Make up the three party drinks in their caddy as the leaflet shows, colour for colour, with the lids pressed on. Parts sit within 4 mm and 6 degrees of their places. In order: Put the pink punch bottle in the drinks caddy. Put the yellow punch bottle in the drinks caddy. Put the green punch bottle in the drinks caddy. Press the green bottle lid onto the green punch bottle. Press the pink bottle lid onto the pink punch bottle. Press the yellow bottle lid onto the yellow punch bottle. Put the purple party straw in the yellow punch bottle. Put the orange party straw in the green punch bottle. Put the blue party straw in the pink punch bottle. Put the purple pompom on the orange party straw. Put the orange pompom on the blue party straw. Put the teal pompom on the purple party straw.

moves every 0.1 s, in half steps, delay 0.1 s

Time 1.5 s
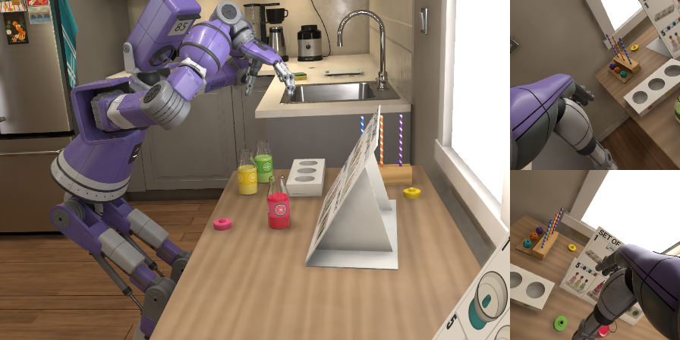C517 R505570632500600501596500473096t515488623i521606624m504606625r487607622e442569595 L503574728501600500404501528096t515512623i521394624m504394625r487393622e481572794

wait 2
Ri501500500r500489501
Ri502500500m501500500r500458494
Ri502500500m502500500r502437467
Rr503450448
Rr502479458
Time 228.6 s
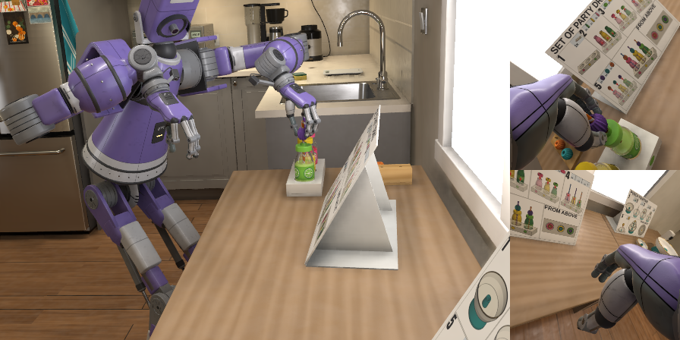C517 R453591573500600501566501425067t515506625i524588626m507588625r490540566e369567568 L527603651506600500425504566026t515473624i524432625m506432625r489457556e529551740

L500512500
L500510500
L501508502
L501506502
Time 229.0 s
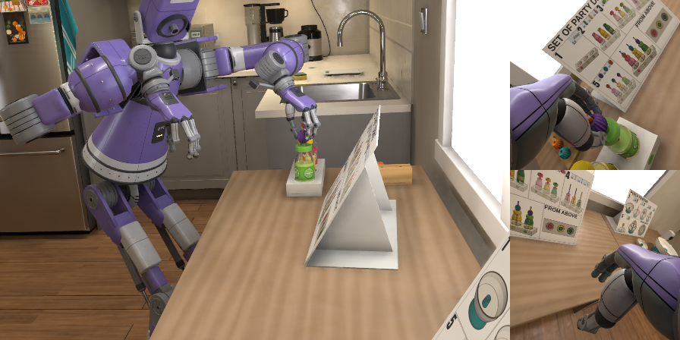C517 R453591573500600501566501425067t515506625i524588626m507588625r490540566e369567568 L527605651506600500425505566026t515473624i524432625m506432625r489457556e529553740

L500500500
hold
hold
hold
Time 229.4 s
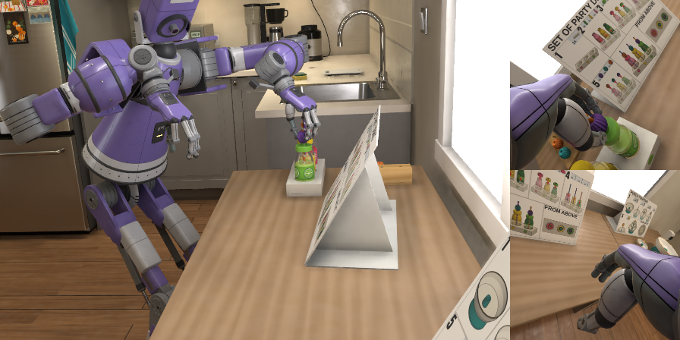C517 R453591573500600501566501425067t515506625i524588626m507588625r490540566e369567568 L527605651506600500425505566026t515473624i524432625m506432625r489457556e529553740

hold
hold
Lt501491498i499506499
Lt501496499i500503499m500503499
Lt500501500i500499500m500499500
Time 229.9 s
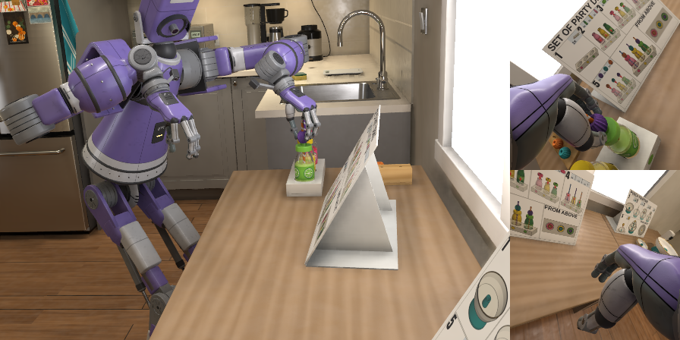C517 R453591573500600501566501425067t515506625i524588626m507588625r490540566e369567568 L527605651506600500425504566026t515473624i524432625m506432625r489457556e529553740

hold
Lt500501500i500498500m500498500
Lt500502500i500498500m500498500
Lt500503500i500496500m500496500
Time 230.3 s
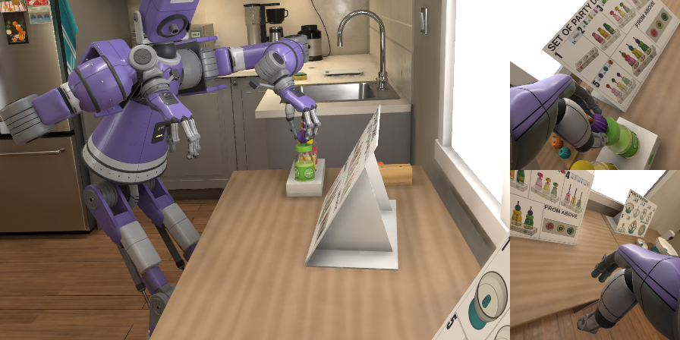C517 R453591573500600501566501425067t515506625i524588626m507588625r490540566e369567568 L527605651506600500425504566030t515475624i524430625m506430625r489457556e529553740

Lt500507500i500494500m500494500r500502504
Li500496500m500496500r501503506
Lr501503507
Lr500501506
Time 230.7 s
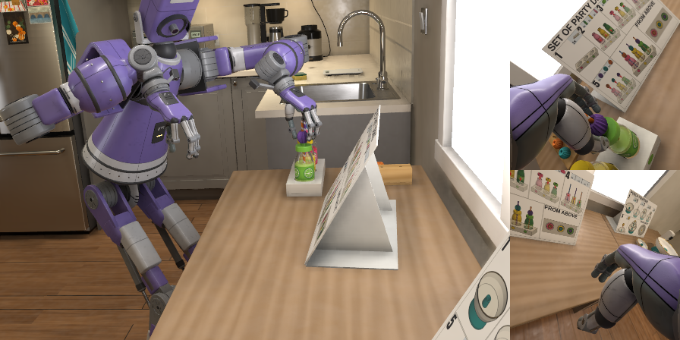C517 R453591573500600501566501425067t515506625i524588626m507588625r490540566e369567568 L527605651506600500425504566041t515481624i524425625m506425625r490460561e529553740

Lr500500504
hold
hold
L501494502
L499484503
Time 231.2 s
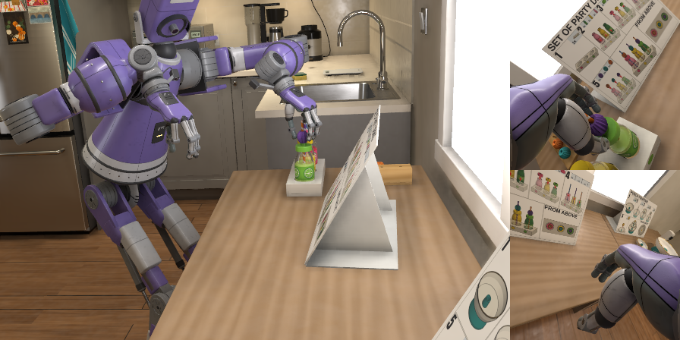C517 R453591573500600501566501425067t515506625i524588626m507588625r490540566e369567568 L527605651506600500425504566042t515482624i524425625m506425625r490460566e529553740

L498470501
L500458500
L499446498
L499438498
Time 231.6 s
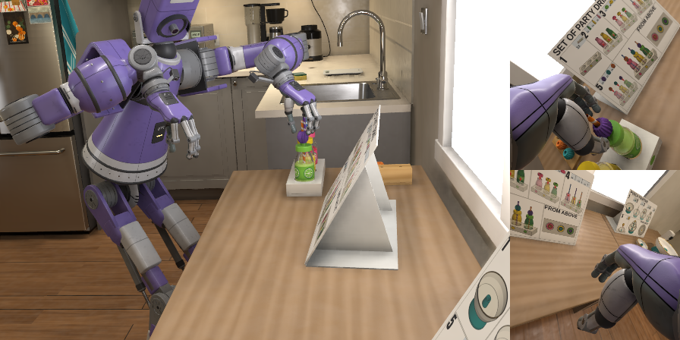C517 R453591573500600501566501425067t515506625i524588626m507588625r490540566e369567568 L527598652506600500425505566042t515482624i524425625m506425625r490460566e528549740

L506434500
L518440502e492472507
Re500500500 L535458512500498500500
L547474522499494503500
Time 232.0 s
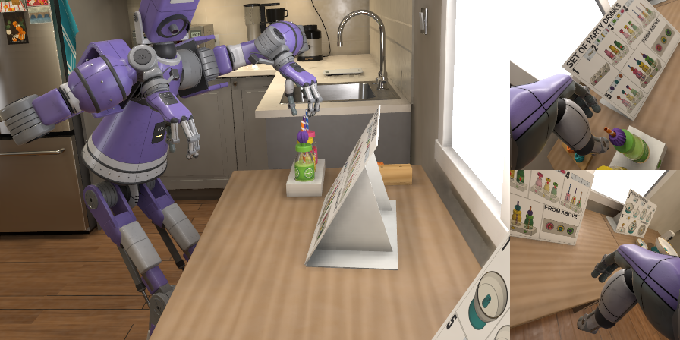C517 R453591573500600501566501425067t515506625i524588626m507588625r490540566e369568567 L529586651506600500425505566042t515482624i524425625m506425625r490460566e527545741

L559486530499492503500
L565502535501492502500
L568502536498494501500
L570502537499492503500
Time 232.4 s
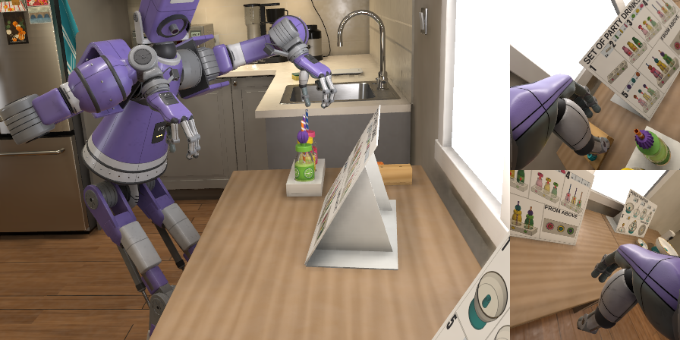C517 R453591573500600501566501425067t515506625i524588626m507588625r490540566e369567568 L540583657504600500422504562042t515482624i524425625m506425625r490460566e525545748

L573502538499492503500
L574504535500492500500
L573508532500492500500
L570512526499492503500
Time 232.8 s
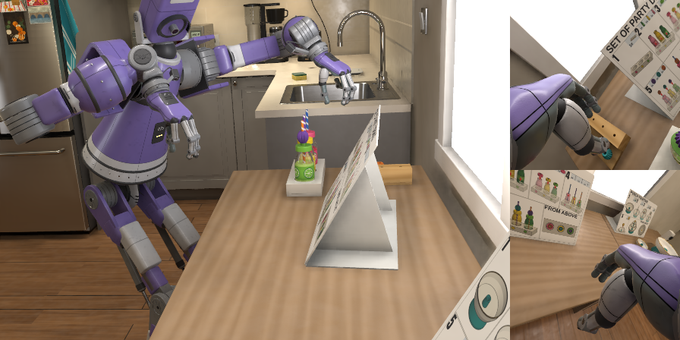C517 R453591573500600501566501425067t515506625i524588626m507588625r490540566e369567568 L557584666503600499418503557042t515482624i524425625m506425625r490460566e523549754

L567520523498492501500
L563532523500492500500
L556544523500492500500
L549552522499494498500
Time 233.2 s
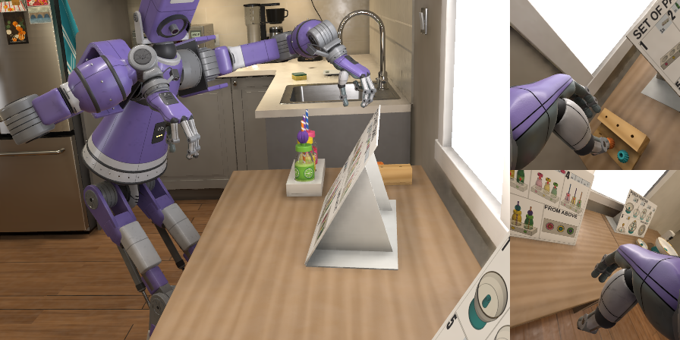C517 R453591573500600501566501425067t515506625i524588626m507588625r490540566e369567568 L571589671501600499415501552042t515482624i524425625m506425625r490460566e523552754

L549556522499492498500e500510500
Re500500500 L550556519500492500500
L550558513500492500500e508512486
L544566508502494499500
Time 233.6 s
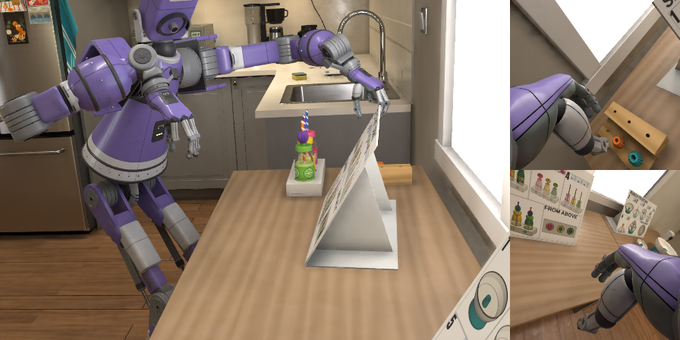C517 R453591573500600501566501425067t515506625i524588626m507588625r490540566e368567568 L582601675501600499412501548042t515482624i524425625m506425625r490460566e524555753

L532562505
L516574507499498498500
L503572503
L496568501
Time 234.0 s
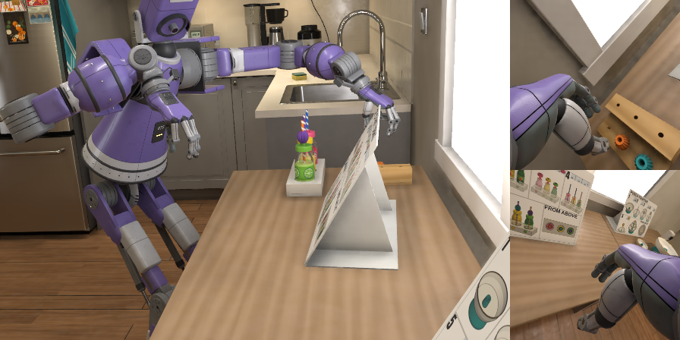C517 R453591573500600501566501425067t515506625i524588626m507588625r490540566e368566568 L587613676502600500411502546042t515482624i524425625m506425625r490460566e525558751

L496558500
L500546500
L500534500
L498522501
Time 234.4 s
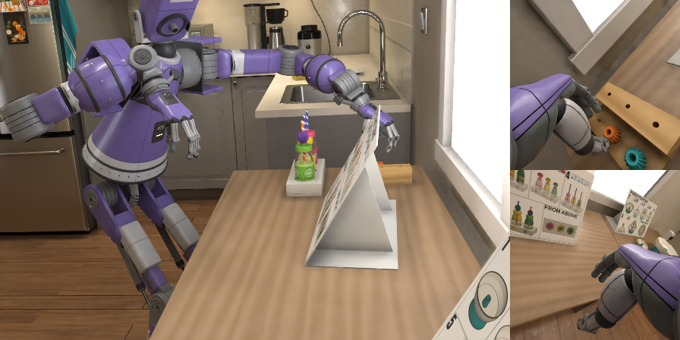C517 R453591573500600501566501425067t515506625i524588626m507588625r490540566e368566568 L587626676502600499411502546042t515482624i524425625m506425625r490460566e525563750

L500508500e501496497
hold
hold
hold
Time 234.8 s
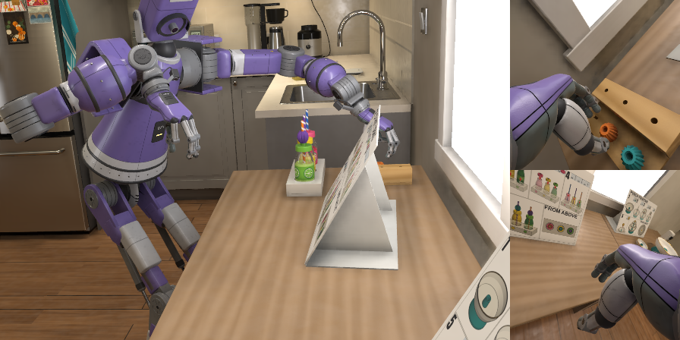C517 R453591573500600501566501425067t515506625i524588626m507588625r490540566e368566568 L587628676502600499411502546042t515482624i524425625m506425625r490460566e525563750

hold
L501504502
L501508502
L501512502
L502512499
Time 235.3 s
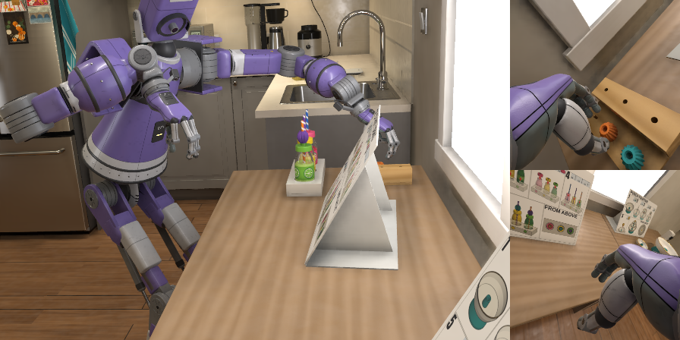C517 R453591573500600501566501425067t515506625i524588626m507588625r490540566e368566568 L587630676502600499411502546042t515482624i524425625m506425625r490460566e525563750

L502512499
L502512499
L500514500
L500514500
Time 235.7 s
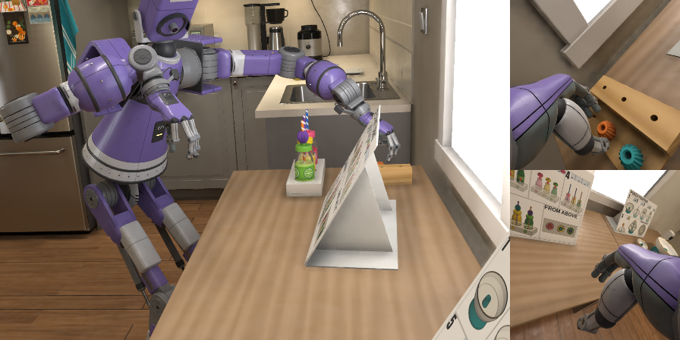C517 R453591573500600501566501425067t515506625i524588626m507588625r490540566e368566568 L587632676502600499411502546042t515482624i524425625m506425625r490460566e525564749

L500512500
L502512499
L500512500
L501512502
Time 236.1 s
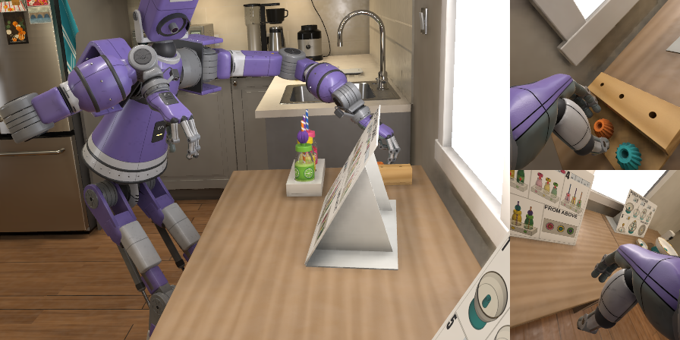C517 R453591573500600501566501425067t515506625i524588626m507588625r490540566e368566568 L587635676502600499411502546042t515482624i524425625m506425625r490460566e526565749

L501512502
L500512500
L500512500
L502510499
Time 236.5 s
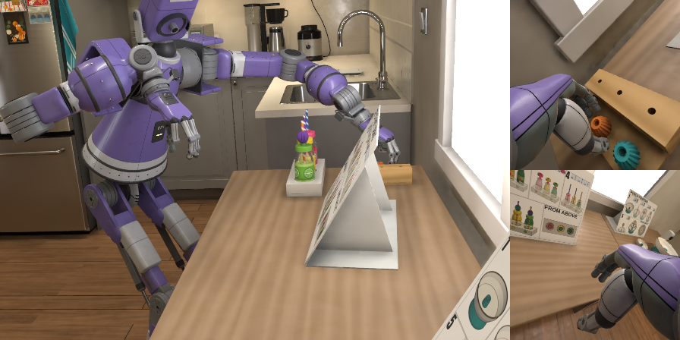C517 R453591573500600501566501425067t515506625i524588626m507588625r490540566e368566568 L587637676502600499411502546042t515482624i524425625m506425625r490460566e526566748

L501510497
L499508498
hold
hold
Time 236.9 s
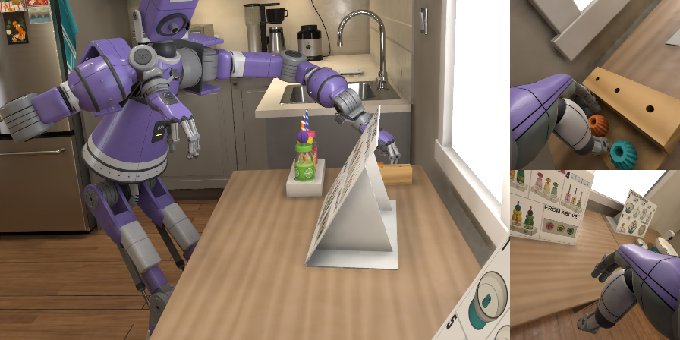C517 R453591573500600501566501425067t515506625i524588626m507588625r490540566e368566568 L587639676502600499411502546042t515482624i524425625m506425625r490460566e526567747

hold
Lt500495500i500505500m500504500
hold
Lt500495500i500505500m500504500
Lt500496500i500504500m500504500
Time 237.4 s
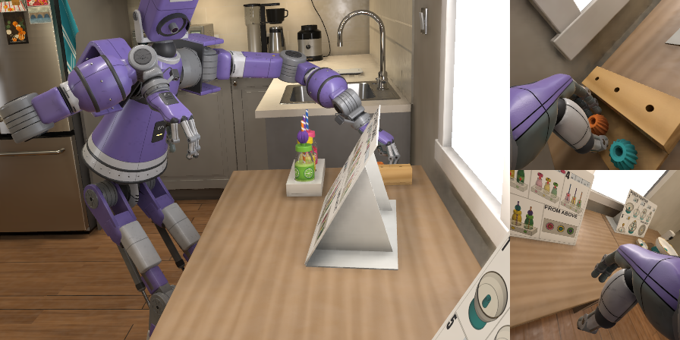C517 R453591573500600501566501425067t515506625i524588626m507588625r490540566e368566568 L587639676502600499411502546033t515477624i524430625m506428625r490460566e526567747

Lt500496500i500504500m500504500
Lt500496500i500504500m500504500
Lt499500500i499500500m500504500
Lt500501500i500499500m500504501
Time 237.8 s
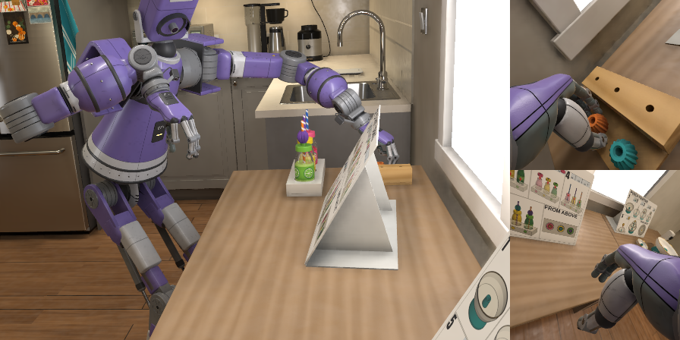C517 R453591573500600501566501425067t515506625i524588626m507588625r490540566e368566568 L587639676502600499411502546028t515475625i524432626m506433625r490460566e526567747

Lt500498499i500501500m500499500
Lt501492498i500504499m500500499
Lt501490498m500501498r500500497
Lt500494499m500502499
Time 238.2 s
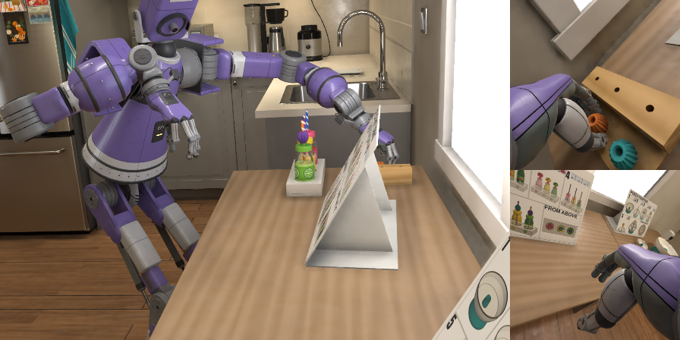C517 R453591573500600501566501425067t515506625i524588626m507588625r490540566e368566568 L587639676502600499411502546027t515474624i524432625m506433625r490460566e526567747

Lt500494499i499504499r500500497
Lt501493499i499505499m500503500r500500497
Lt501492498
Lm500503499r500500497
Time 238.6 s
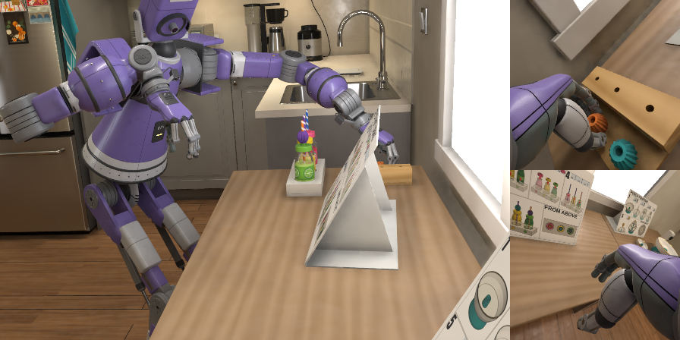C517 R453591573500600501566501425067t515506625i524588626m507588625r490540566e368566568 L587639676502600499411502546026t515474624i524432625m506434625r490460561e526567747

Lr500499497
L500498500t501492499i499506499
L500490500t501491499r500499498
L499478498r500499498
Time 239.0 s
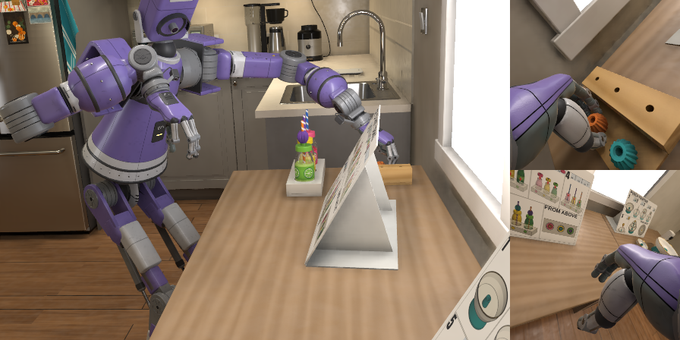C517 R453591573500600501566501425067t515506625i524588626m507588625r490540566e368566568 L587639676502600499411502546026t515474624i524432625m506434625r490459558e526567748

L499464498m500503499
L499452498t501490498r500499499
L500440500r500499499e499472509
L496434501
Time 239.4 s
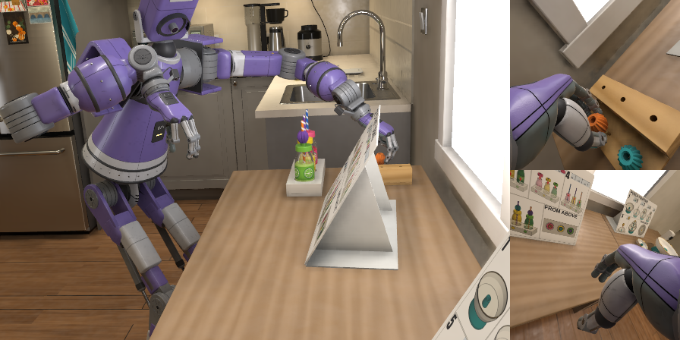C517 R453591573500600501566501425067t515506625i524588626m507588625r490540566e368566568 L587631676502600499411503546025t515473625i524432626m506434625r490458556e525565749

L491430504501502502500t501490497
L483432507501504502500i499507498m500504499
L480434510500506500500
L477432511500508500500
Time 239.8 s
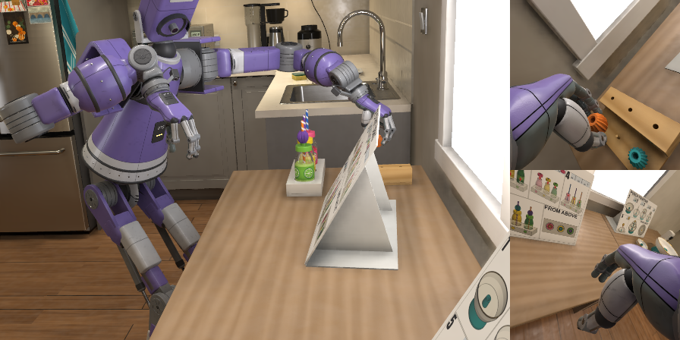C517 R453591573500600501566501425067t515506625i524588626m507588625r490540566e368566568 L584615677502600499412502548025t515473624i524433625m506434625r490457556e524559754

L472430511500508500500t501489498
L471430509500508500500
L471432507501508502500
L469436508501508502500
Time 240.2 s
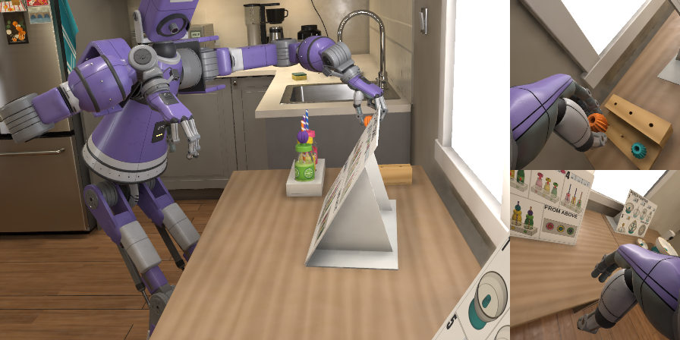C517 R453591573500600501566501425067t515506625i524588626m507588625r490540566e368566568 L579602679502600499415503552025t515473624i524433625m506434625r490457556e521556758

L464442512501508502500
L458450514500508500500
L452456515500510500500
L446462515501510502500
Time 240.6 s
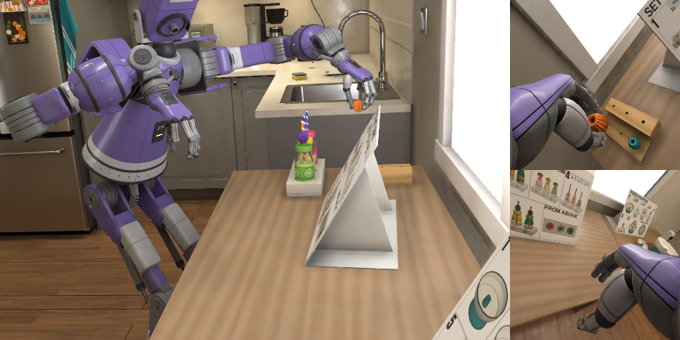C517 R453591573500600501566501425067t515506625i524588626m507588625r490540566e368566568 L570589682502600499419503558025t515473624i524433625m506434625r490457556e517553764

L439470515501512502500
L436476517500512500500
L429482517500512500500
L429486517501512502500
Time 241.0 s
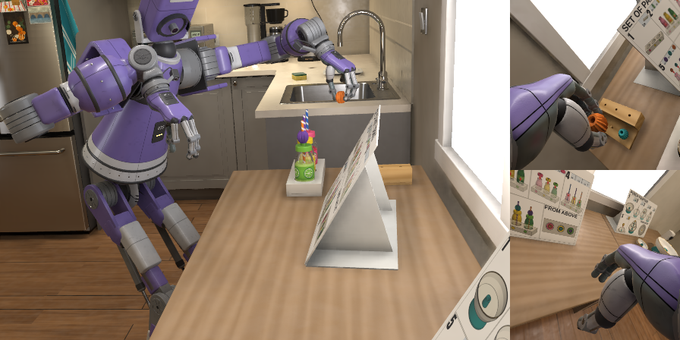C517 R453591573500600501566501425067t515506625i524588626m507588625r490540566e368566568 L558584685503600499423503564025t515473624i524433625m506434625r490457556e513553769

L431490516501512502500
L434492517501512502500
L435498519501510502500
L443506518499508503500
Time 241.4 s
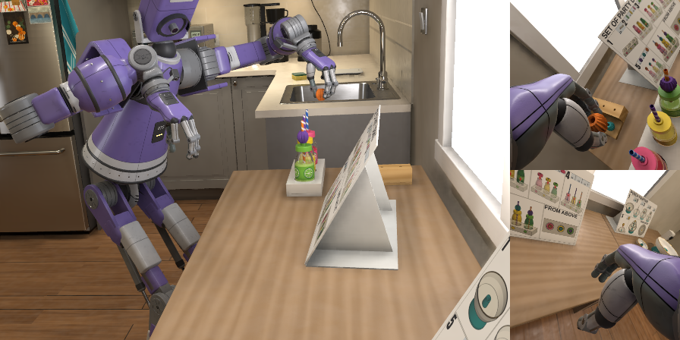C517 R453591573500600501566501425067t515506625i524588626m507588625r490540566e368566568 L542582689502600499429502571025t515473624i524433625m506434625r490457556e506555777

L456518515
L470522512
L480522508e487514511
L489514504
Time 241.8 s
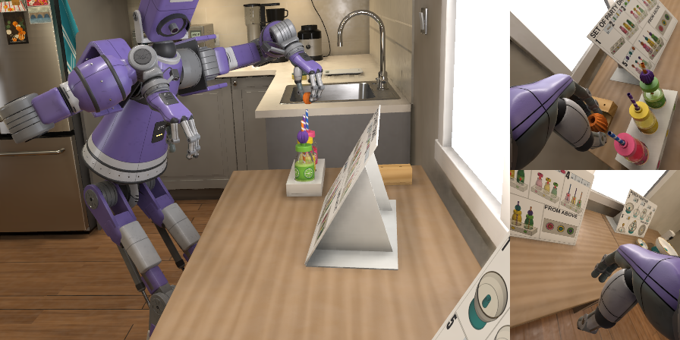C517 R453591573500600501566501425067t515506625i524588626m507588625r490540566e369567568 L534586692502600498431502572025t515473624i524433625m506434625r490457556e501557781

hold
hold
hold
L500502500
hold
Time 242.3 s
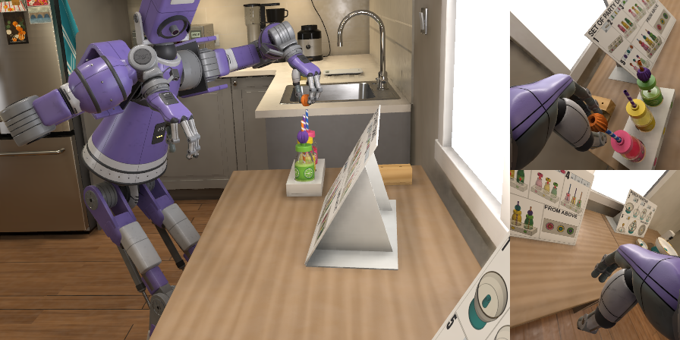C517 R453591573500600501566501425067t515506625i524588626m507588625r490540566e369568568 L534587692501600498431502572025t515473624i524433625m506434625r490457556e500558781

L500502500
L500504500502500499500
L500508500503500501500
L500510500t502489497
L502510499503500501500
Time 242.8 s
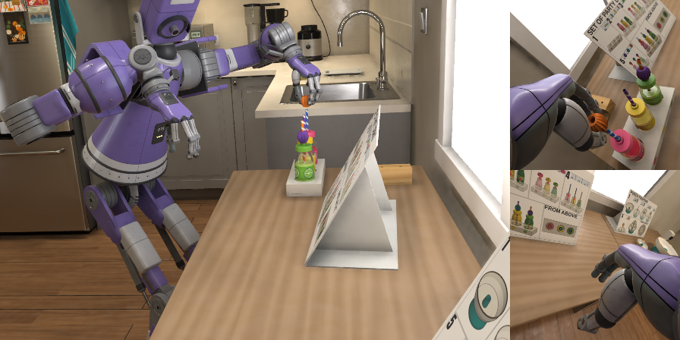C517 R453591573500600501566501425067t515506625i524588626m507588625r490540566e369568568 L534588692501600499431501572025t515473624i524433625m506434625r490457556e501558781

L500510500
L500510500
L500510500
L498512501
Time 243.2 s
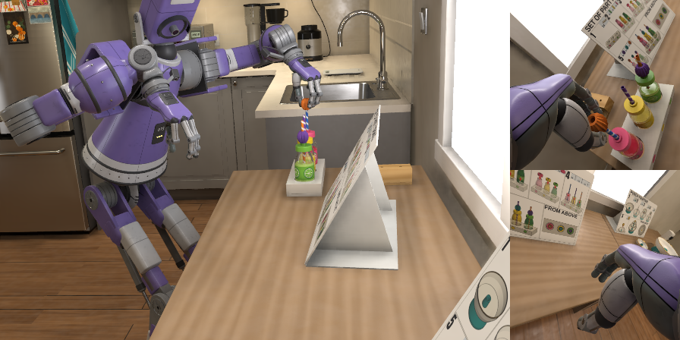C517 R453591573500600501566501425067t515506625i524588626m507588625r490540566e369568568 L534590692500600501431500572025t515473624i524432625m506434625r490457556e501558781

L497512499
L500512500
L502512499
L503512501
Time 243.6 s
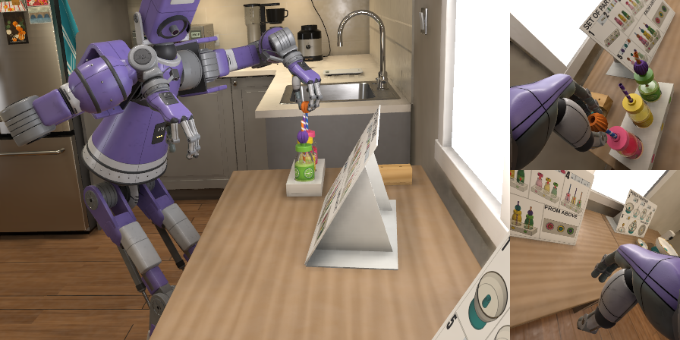C517 R453591573500600501566501425067t515506625i524588626m507588625r490540566e369568568 L534592692501600500431500572025t516473624i524432625m506434625r490457556e500558781

L500512500
L500512500
L498512501
L501512502
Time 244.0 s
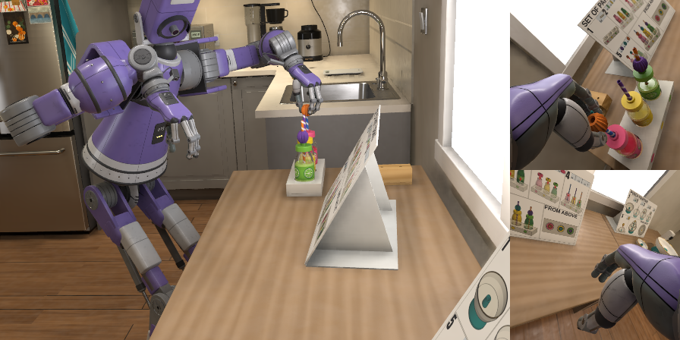C517 R453591573500600501566501425067t515506625i524588626m507588625r490540566e369568568 L534595692501600501431500572025t516473624i524432625m506434625r490457556e500558782

L501512502
L500514500
L500514500
L500512500
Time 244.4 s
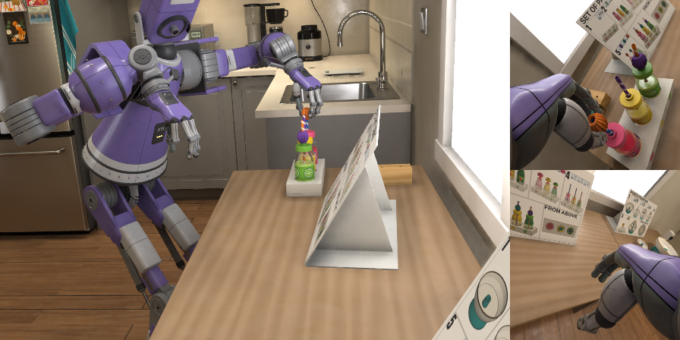C517 R453591573500600501566501425067t515506625i524588626m507588625r490540566e369568568 L534597692501600500431500572025t516473624i524432625m506434625r490457556e499558782

L500510500
L500510500
L500512500
L500512500
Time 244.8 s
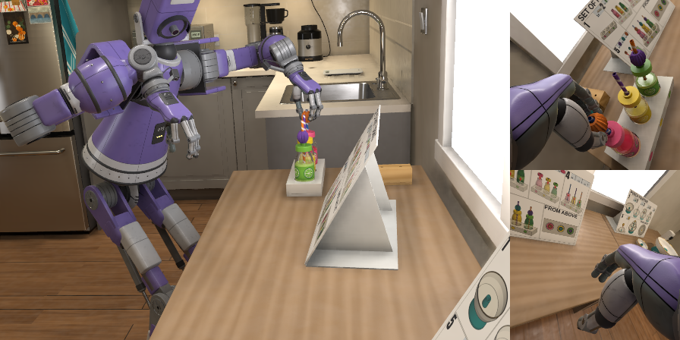C517 R453591573500600501566501425067t515506625i524588626m507588625r490540566e369568568 L534600692501600500431500572025t516473624i524432625m506434625r490457556e499559782

L500512500
L500512500
L500512500
L500512500t500489498
